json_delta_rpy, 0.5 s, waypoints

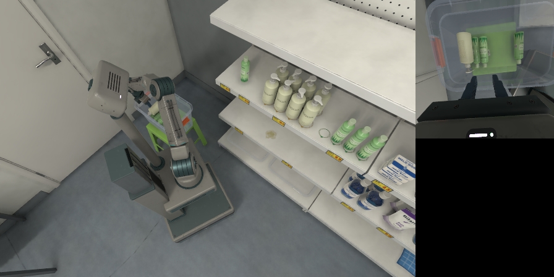R 9 577 740, 12 8 -99, 41 -91 -2, 35. Base. Camera 83 -446 1890, 13 45 -88, 90 -43 -9

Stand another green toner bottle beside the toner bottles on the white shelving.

{"arm": {"position": {"x": 5.7, "y": 7.2, "z": -195.8}, "rotation": {"roll": -7.5, "pitch": 23.8, "yaw": -0.8}, "grip": 0.31}, "base": {"forward": 0.0, "left": -0.1, "turn_left": 0.0}}
